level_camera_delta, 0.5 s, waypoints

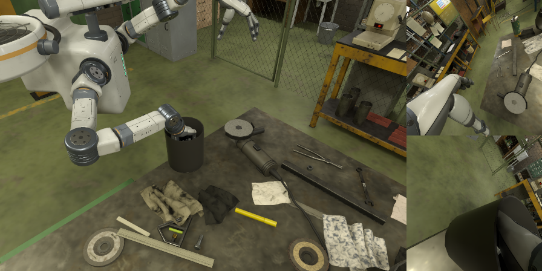R -79 715 730, 7 97 -24, 29 21 93, 50, tips 15 3 125, 15 91 125, 6 44 74, -10 40 66, -22 40 59. L 114 343 907, 0 100 0, -100 0 3, 96, tips 15 12 123, 21 -106 124, 4 -106 125, -13 -107 122, -28 -104 102. Camera 761, 0 65 76, 100 0 0

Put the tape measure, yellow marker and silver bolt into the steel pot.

R500393500500500500501t500500500i500500500m500500500r500500499l501499501 L500500500
